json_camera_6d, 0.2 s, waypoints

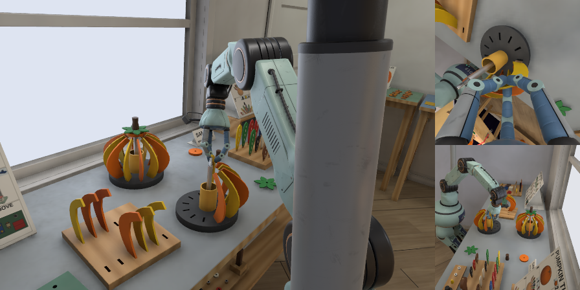R -15 40 961, -6 100 -4, 60 6 80, 1, tips 0 -8 145, 6 2 145, -10 5 146. Base. Camera 564, 8 -91 -40
{"arm": {"position": [-0.015, 0.040, 0.961], "rotation": [-0.799, -0.026, 0.601, 0.599, 0.064, 0.798], "gripper": 0.001, "thumb": [0.000, -0.008, 0.145], "index": [0.006, 0.002, 0.145], "middle": [-0.010, 0.005, 0.146]}, "base": [0.000, 0.000, 0.000]}

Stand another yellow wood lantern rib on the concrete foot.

{"arm": {"position": [-0.018, 0.045, 0.963], "rotation": [-0.809, -0.021, 0.587, 0.585, 0.059, 0.809], "gripper": 0.000, "thumb": [0.000, 0.003, 0.139], "index": [-0.010, -0.006, 0.135], "middle": [0.008, -0.004, 0.135]}, "base": [0.000, 0.000, 0.000]}
